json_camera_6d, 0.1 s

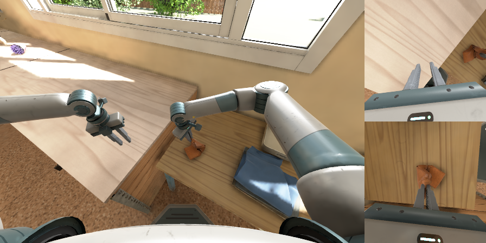R 46 101 717, 23 53 81, -62 73 -30, 7. L -286 96 602, 15 60 78, 94 -33 7, 32. Base. Head 0 49. Camera 729, 0 -66 -75
{"right": {"position": [0.046, 0.101, 0.717], "rotation": [0.750, 0.434, -0.499, -0.618, 0.728, -0.296], "gripper": 0.007}, "left": {"position": [-0.286, 0.096, 0.602], "rotation": [-0.297, -0.727, 0.619, 0.943, -0.327, 0.068], "gripper": 0.032}, "base": [0.000, 0.000, 0.000], "head": [0.001, 0.851]}

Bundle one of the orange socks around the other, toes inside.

{"right": {"position": [0.026, 0.133, 0.709], "rotation": [0.660, 0.511, -0.552, -0.687, 0.707, -0.168], "gripper": 0.004}, "left": {"position": [-0.324, 0.099, 0.599], "rotation": [-0.280, -0.735, 0.617, 0.947, -0.315, 0.054], "gripper": 0.032}, "base": [0.000, 0.000, 0.000], "head": [0.001, 0.851]}
